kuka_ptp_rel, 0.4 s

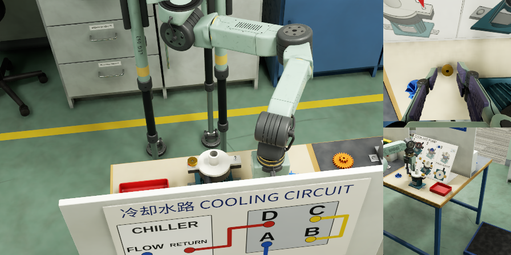R joints -55 99 84 85 82 97 -24, 781 120 34, 0 0 -100, -11 -99 0, 40. Torso joints 555. Camera 1504 -140 1115, -67 8 -73, 17 98 -5

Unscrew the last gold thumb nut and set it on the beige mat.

PTP_REL {A1 0.66, A2 4.58, A3 -3.13, A4 -0.37, A5 -4.39, A6 3.11, A7 37.23}
SET_torso({t1 1.4})
